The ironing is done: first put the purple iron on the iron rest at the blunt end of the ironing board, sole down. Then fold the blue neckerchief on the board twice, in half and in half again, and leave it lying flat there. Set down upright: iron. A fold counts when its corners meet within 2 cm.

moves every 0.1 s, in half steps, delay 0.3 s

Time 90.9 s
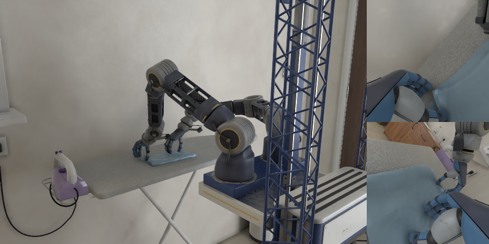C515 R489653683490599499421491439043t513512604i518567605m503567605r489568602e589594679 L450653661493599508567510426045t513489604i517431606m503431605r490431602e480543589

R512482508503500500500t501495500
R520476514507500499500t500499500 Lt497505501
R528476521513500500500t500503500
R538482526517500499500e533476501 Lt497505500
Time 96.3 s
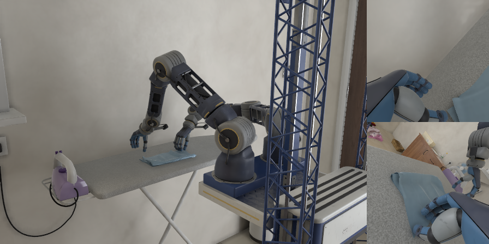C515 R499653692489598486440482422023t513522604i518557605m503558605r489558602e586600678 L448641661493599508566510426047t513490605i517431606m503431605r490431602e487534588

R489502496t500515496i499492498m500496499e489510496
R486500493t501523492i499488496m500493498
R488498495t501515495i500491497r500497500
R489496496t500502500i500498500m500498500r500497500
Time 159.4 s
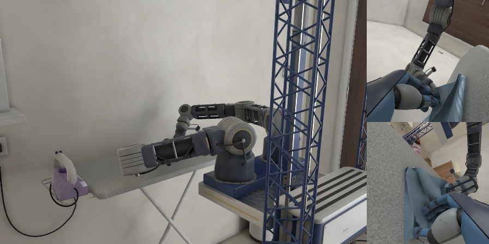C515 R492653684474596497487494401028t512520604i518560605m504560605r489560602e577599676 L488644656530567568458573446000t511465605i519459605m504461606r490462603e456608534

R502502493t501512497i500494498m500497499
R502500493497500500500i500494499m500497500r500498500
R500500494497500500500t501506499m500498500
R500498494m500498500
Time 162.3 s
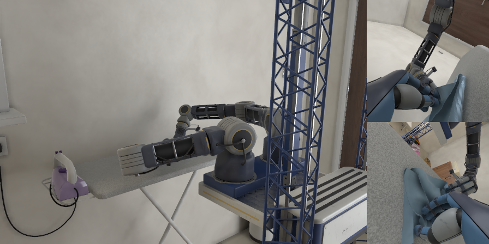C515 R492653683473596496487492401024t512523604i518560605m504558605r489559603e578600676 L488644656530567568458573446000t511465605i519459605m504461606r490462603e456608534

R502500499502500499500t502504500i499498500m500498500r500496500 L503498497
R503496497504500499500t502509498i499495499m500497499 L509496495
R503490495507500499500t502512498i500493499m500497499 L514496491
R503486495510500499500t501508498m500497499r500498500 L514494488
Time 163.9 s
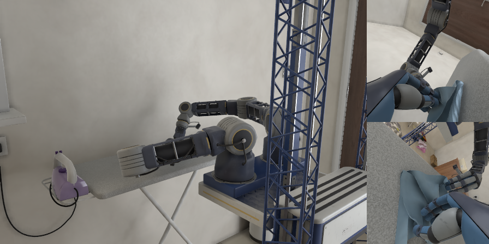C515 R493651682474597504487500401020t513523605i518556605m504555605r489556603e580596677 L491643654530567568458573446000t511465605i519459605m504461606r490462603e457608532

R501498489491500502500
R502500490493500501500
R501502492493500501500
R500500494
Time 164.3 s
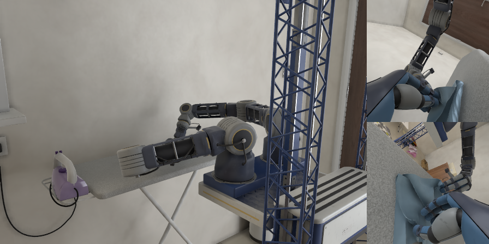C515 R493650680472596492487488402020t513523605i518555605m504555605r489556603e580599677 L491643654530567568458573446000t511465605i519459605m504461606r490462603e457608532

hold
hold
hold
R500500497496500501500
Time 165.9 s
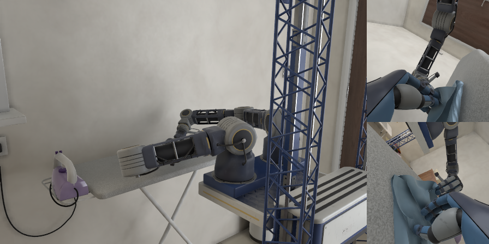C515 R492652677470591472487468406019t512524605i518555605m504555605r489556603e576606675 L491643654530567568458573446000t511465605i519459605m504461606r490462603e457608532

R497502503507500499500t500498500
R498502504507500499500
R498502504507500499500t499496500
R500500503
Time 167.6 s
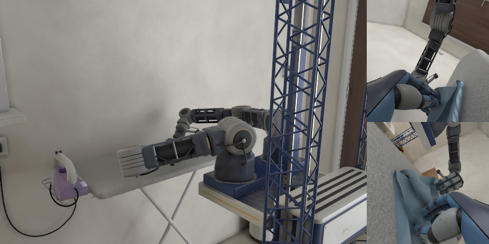C515 R491652681470592475487470405019t513524604i518555605m504555605r489556603e572605674 L491643654530567568458573446000t511465605i519459605m504461606r490462603e457608532

R503500503
Rt500494502
hold
hold
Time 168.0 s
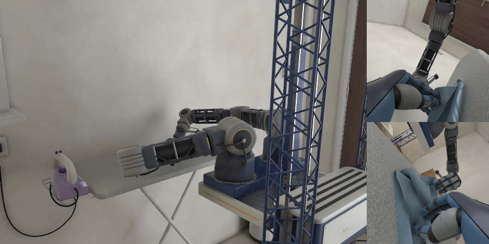C515 R491652683470592474487469406018t513525604i518555605m504555605r489556603e571605674 L491643654530567568458573446000t511465605i519459605m504461606r490462603e457608532

Rt501493501
R502502499504500499500
R503502495513502502500
R504504492522502505500t500492500e537494513
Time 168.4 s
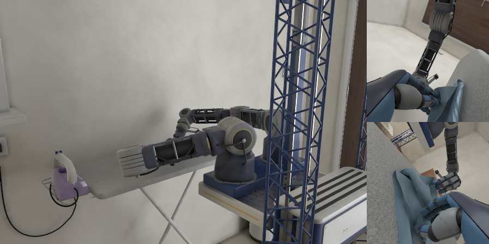C515 R492652683470592474487469406018t513525605i518555605m504555605r489556603e571605674 L491643654530567568458573446000t511465605i519459605m504461606r490462603e457608532

R504504492528502502500e539488512
R502504493528502502500t501493500
R502504496525500502500
R502502496520500502500t501494500i500501500m500502500r500501500
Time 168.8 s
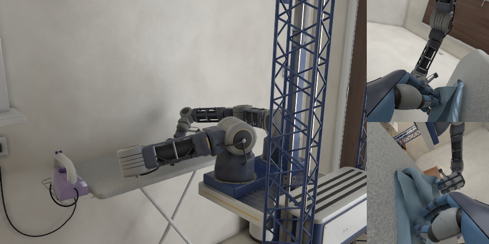C515 R492653682468593482487477404019t512524605i518555605m504555605r489556603e576604676 L491643654530567568458573446000t511465605i519459605m504461606r490462603e457608532

R502502499
R501502502t501495500i500503500m500503500r500503500
R503502503t500501500i500503500
Rt500501500i500505500m500503500r500503500
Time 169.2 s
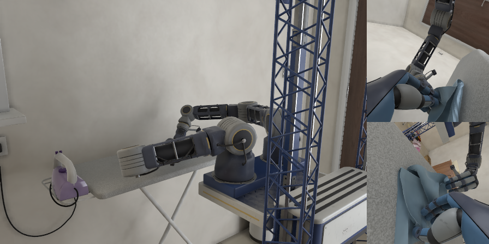C515 R492653682467594501486496401026t513517604i518556605m504556605r489557603e582600677 L491643654530567568458573446000t511465605i519459605m504461606r490462603e457608532

R501502502
R501500502t500498500i500505500m500503500r500503500
R501500502
Ri501504500
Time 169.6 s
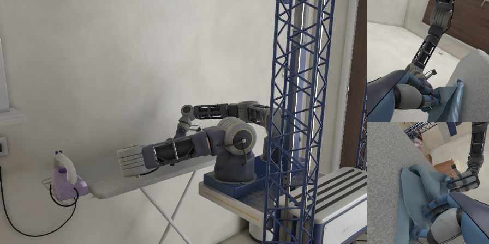C515 R492653683467594501486496401030t513517604i517560605m504560605r489560603e582600677 L491643654530567568458573446000t511465605i519459605m504461606r490462603e457608532

R502500499t501499500
hold
hold
R500498500488506502500i500500501
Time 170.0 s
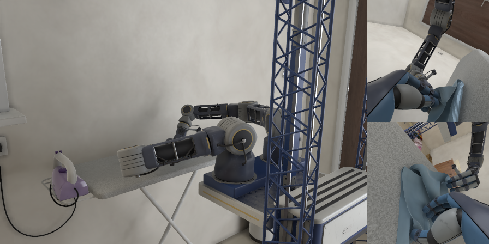C515 R492653683467594501486496401034t512516604i518563605m504562605r489562603e582600677 L491643654530567568458573446000t511465605i519459605m504461606r490462603e457608532

R498496501474512503500t500498501i500502501m500502500r500502499
R498494501474516503500i500501500
R496496498480522501500t501496501m500503500r500503500
R495498497486530499500t501496500
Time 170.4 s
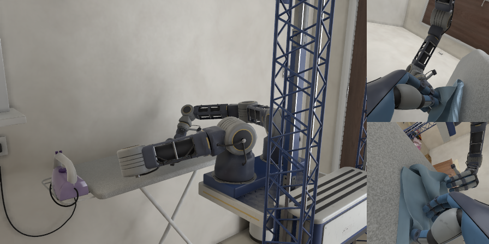C515 R492653683466594496483490402035t512516604i518564606m504562605r489562603e581602677 L491643654530567568458573446000t511465605i519459605m504461606r490462603e457608532

R493500495493534498500t501495500i500502500m500503500r500503500
R490500495499536496500e535500504
R490502495502536493500t502494500i500503500m500503500r500503500
R492502496504532492500t502495499
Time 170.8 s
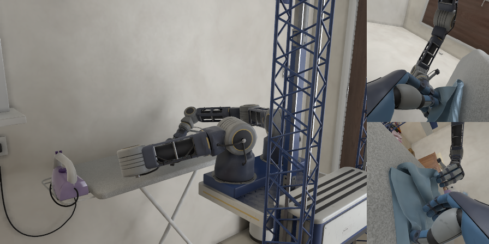C515 R491652683464593490468478408039t512513605i518565605m503565605r489565602e585604677 L491643654530567568458573446000t511465605i519459605m504461606r490462603e457608532

R492504496508528491500t502495499i500502500m500502500r500503500
R495504497511524488500t502495500
R496504495514518488500i500501500m500501500
R496504495515510487500t503497500
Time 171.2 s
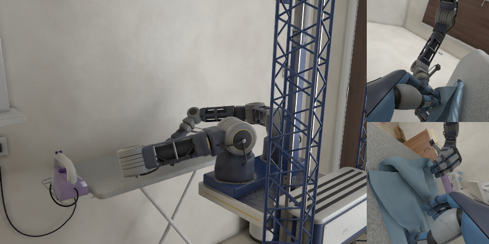C515 R488652683468595500445481419046t512510604i518568605m503568605r489568602e591601678 L491643654530567568458573446000t511465605i519459605m504461606r490462603e456608532

R497504497514506488500
hold
R503502500502500499500t501500500
Rt499503501
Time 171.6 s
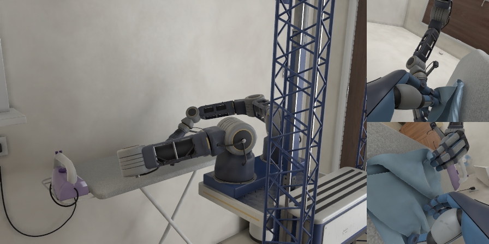C515 R487653683477596514433495426050t512507604i518569605m503569605r489570602e590592679 L491643654530567568458573446000t511465605i519459605m504461606r490462603e456608532

hold
Rt498503500
hold
Rt499503500i500498500m500499500r501493500
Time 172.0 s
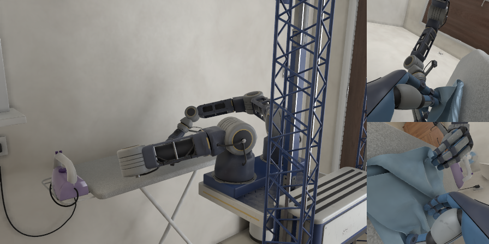C515 R487653683480597516432498426050t514507604i518570605m503569605r489570602e589589679 L491643654530567568458573446000t511465605i519459605m504461606r490462603e457608532

R502502499t500507500i500495500m500497500
Ri500494500m500496500r500494500
Rr500496500
Rm500497500r500496500
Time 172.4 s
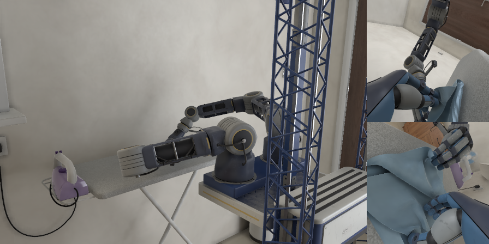C515 R487653683480597516432498426045t512511605i518569605m503568605r490565602e589589679 L491643654530567568458573446000t511465605i519459605m504461606r490462603e456608532

Ri500495500r500496500
Rm500498500
Ri500495500r500498500
Rt500499500
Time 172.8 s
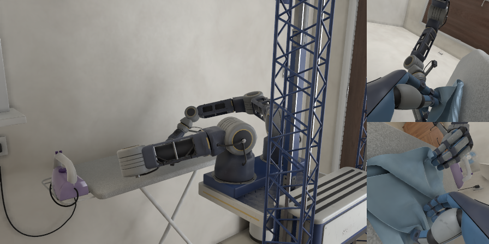C515 R487653683480597516432498426038t512515604i518568605m503564605r490560602e589589679 L491643654530567568458573446000t511465605i519459605m504461606r490462603e456608532

Rm500499500r500499500
R503502500502500499500
R504502502t500497500i500498500m500503500r500505500
R505502503t500493500i500503500m500508500r500512500
R507502505502500499500t500491500i500505500m500510500r500514500
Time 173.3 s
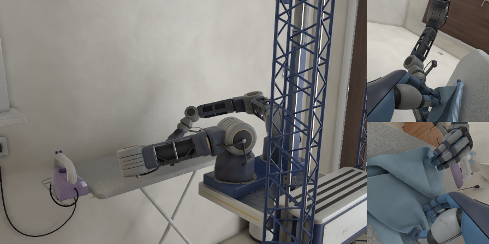C515 R487653683480597516432498426038t512515604i518568605m504563605r490558602e589589679 L491643654530567568458573446000t511465605i519459605m504461606r490462603e456608532

Rt500492500i500505500m500509500r500512500
R503502503502498499500i500505500
R503502503
R503502500502500499500i500504500
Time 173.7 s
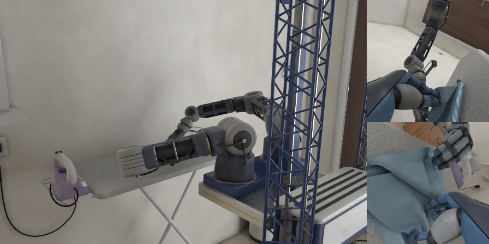C515 R488653683480597517432499426052t512508605i518572605m503571605r490571602e589589679 L491643654530567568458573446000t511465605i519459605m504461606r490462603e457608532

hold
hold
hold
hold
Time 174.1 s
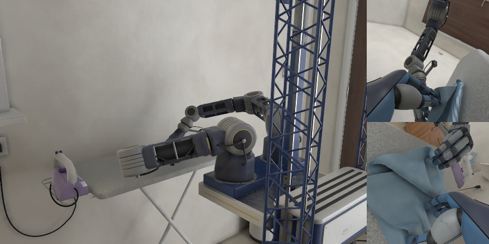C515 R488653684481597517433499426058t512504604i517575605m503575605r490575602e589589679 L491643654530567568458573446000t511465605i519459605m504461606r490462603e457608532

Ri501502500
R500500497503500497500
R499498496509500492500
R498498494514500488500t500502500i500499500m500499500r500494500
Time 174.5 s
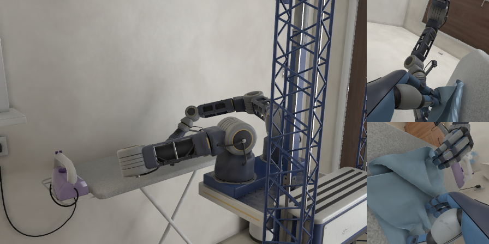C515 R488653684481597517433499426059t512504604i517575605m503575605r490575602e589589679 L491643654530567568458573446000t511465605i519459605m504461606r490462603e457608532

R496498493515498487500t501507500i500496500m500498500
R495498494514498488500t501512500i500494501m500497500
R496500495511498491500t500502500i500497500r499500500
R498502494505498496500t499500500i500495500m500495500r500499500
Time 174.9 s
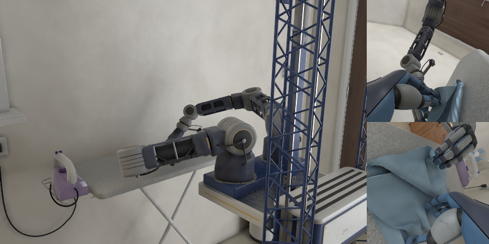C515 R488652684487596524433510426055t513506604i517574605m503574605r490571602e585583678 L491643654530567568458573446000t511465605i519459605m504461606r490462603e456608532

R500504497497500503500t500502500i500498500m500498500r500497500e503518503
R502506499492500506500t499500500i500498500m500498500r500498500
R504506502488500510500t500503500i500498500r500495500
R504506502486500512500t500499500m500498500r500501500
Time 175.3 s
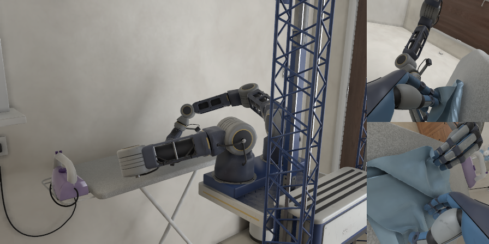C515 R487652683489596527434513426046t513511605i517569605m504570606r489569602e584581677 L491643654530567568458573446000t511465605i519459605m504461606r490462603e457608532

R503506500489500509500i501499500r500501500
R503504500494500505500t500496500i501501500m500501500r500504500
R504504502t500497500
R504502502t500496500i501504501m500503500r500504500
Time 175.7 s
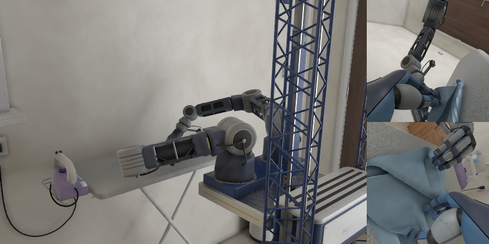C515 R487653683482597519434502425044t512512605i517568605m504569606r489567602e587587678 L491643654530567568458573446000t511465605i519459605m504461606r490462603e457608532

R504502502500498500500i501504501
R504502502t500496500i501506500m500504500r500504500
R504502502m500503500
R504502502t500496500i501507500m500504500r500504500
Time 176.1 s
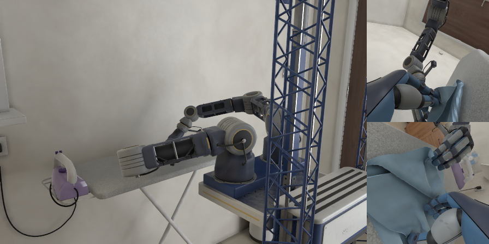C515 R487653683481597517434500425050t512508605i517570605m503571606r489571602e588589679 L491643654530567568458573446000t511465605i519459605m504461606r490462603e456608532

R504502502i501506500
Rt500496500i501508500m500504500r500504500
R504502499
R504502499i500505499
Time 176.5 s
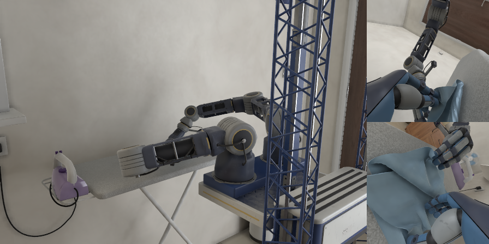C515 R488653684480597516434499425059t512504605i518576606m503575606r489576602e589590679 L491643654530567568458573446000t511465605i519459605m504461606r490462603e457608532

hold
Rt500502500i500502500m500499500r500496500
Rt501507501i500497501m500498500
Rt501512500i500494501m500496500
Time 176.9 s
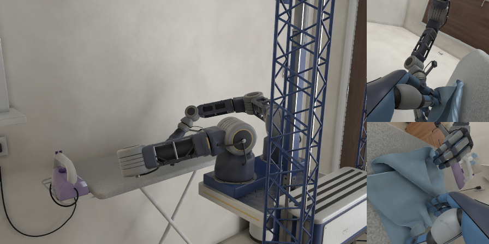C515 R488653685480597516434499425065t512502605i517580605m503578606r489578602e589590679 L491643654530567568458573446000t511465605i519459605m504461606r490462603e456608532

Rr500498500
R502502499t500505499r500498500
Rt500502500i500494500m500496500r500495500
Rt500499500r500495500
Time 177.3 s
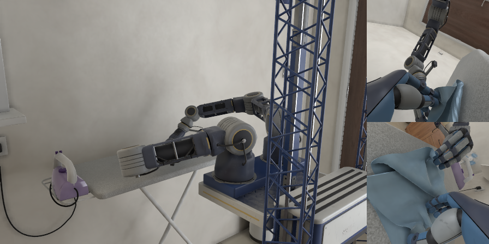C515 R488653684480597516434499425052t513511605i517578606m503575606r489574602e589590679 L491643654530567568458573446000t511465605i519459605m504461606r490462603e457608532

R503500500505500496500r500495500
R502498499510500494500i501495500m500498500
R502496499515498490500t500498500i501496500m500500499r501500500
R501494502517498486500t500496500m500501500r500503500
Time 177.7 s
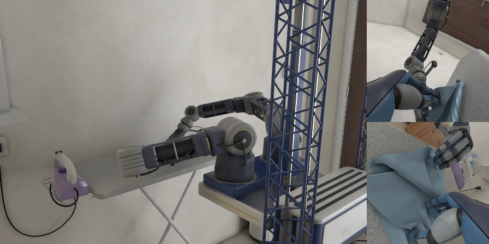C515 R488653684481597517434500425049t513512605i517577605m503571606r489569602e589589679 L491643654530567568458573446000t511465605i519459605m504461606r490462603e456608532

R503496503514498488500t499486500i501506500m500512500r500514500
R505498503508496494500t500490500i500501500m500504500r500506500
R507500505502496499500t500487500i500507500m500511500r500512499
R504504505495496504500i501506500
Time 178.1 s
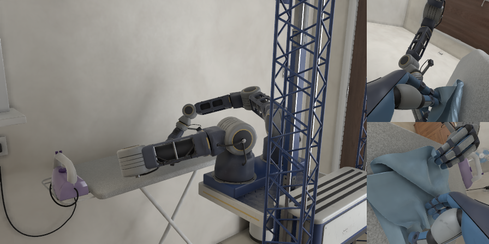C515 R488652685488596526436513425057t513507605i517578605m503574606r489573603e585582678 L491643654530567568458573446000t511465605i519459605m504461606r490462603e456608532

R504504505494498505500i501506500r500507500
R503502500497498503500
Ri501504499
hold
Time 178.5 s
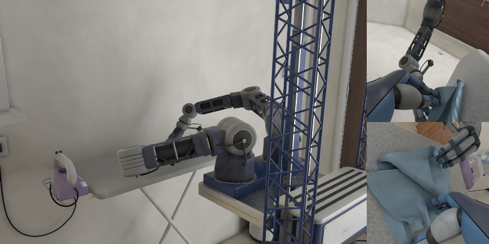C515 R489652686486596525437511423076t513495605i517583606m503584606r489584602e586583678 L491643654530567568458573446000t511465605i519459605m504461606r490462603e457608532

Ri501502499
R500496497498500501500t500503501i501501500r500496500
R500492497495500504500t500501500r500499500
R503486500491500508500t500502501i500498501r500496500
R505480503488500510500t500499499i500499500r500499500
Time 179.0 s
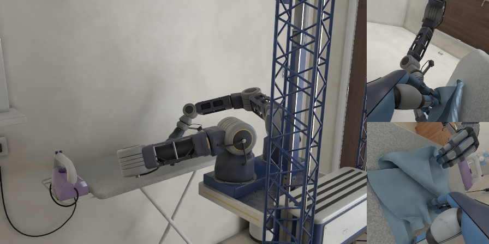C515 R489652686485596524437509423078t513494605i517585605m503585606r489585602e586585678 L491643654530567568458573446000t511465605i519459605m504461606r490462603e457608532

R511482509494502508500t500503500i500497500m500496500r500498500
R518488519503506503500t500505500i500495500r500496500
R522492526507508499500t500508500m500496500e520496502
R526494531507510499500i500496500m500496500r500496500e520494502
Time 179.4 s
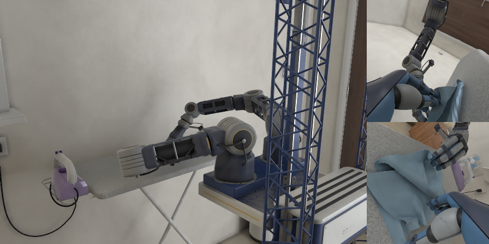C515 R489649687480596517437500422077t513495605i518584606m503585606r490582602e589587679 L491643654530567568458573446000t511465605i519459605m504461606r490462603e456608532

R525500529507508499500t500499499i500497500m500496500r500497500e518490500 L502500499
R519504523507506499500t500501500i500497500m500496500e513492500
R512502514504504499500t500499500i500499500m500501500e510500499
R507500505t500504500m500500499e503504500
